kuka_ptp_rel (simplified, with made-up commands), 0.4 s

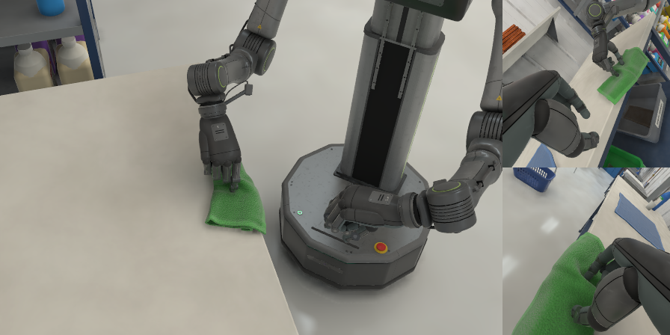R joints 24 8 97 31 -89 -31, 648 -179 22, 0 0 -100, 71 71 0, 30, tips 17 24 148, 18 92 150, 7 52 87, -12 48 77, -25 46 70. L joints 45 18 68 73 -88 -75, 749 143 139, 18 -34 -92, 0 94 -34, 14, tips 18 -34 148, 18 -78 149, 8 -52 88, -12 -48 78, -25 -47 71. Torso joints 860. Camera 1467 323 1120, -59 -32 -74, -48 87 1

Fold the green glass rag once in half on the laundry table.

R: PTP_REL {A1 -0.12, A2 -0.03, A3 0.15, A4 0.13, A5 0.08, A6 -0.38}
R: GRIP(30.7)
R: SET_ring({ring_x 0.0, ring_y -0.1, ring_z 1.5})
L: GRIP(14.2)
